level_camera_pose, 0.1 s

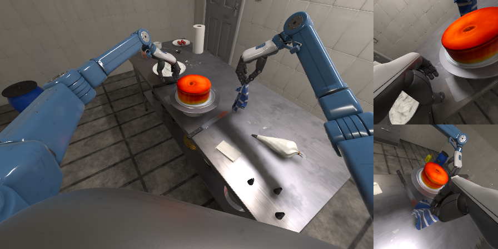R 307 422 678, 0 100 0, -95 1 32, 0, tips 22 62 174, 29 80 178, 6 76 177, -18 73 173, -40 76 155. L -114 520 861, 0 100 0, -91 0 -40, 60, tips 21 -26 177, 30 -107 178, 6 -107 178, -18 -108 172, -39 -110 155. Camera 652, 0 75 66, 100 0 0
R577606419500600500405501532000t500500500i500500500m500500500r500500500l500500500 L471630465500600500409500460060t500500500i500500500m500500500r500500500l500500500

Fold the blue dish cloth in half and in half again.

R577606419500600500405500532000t502515494i499486495m500496498
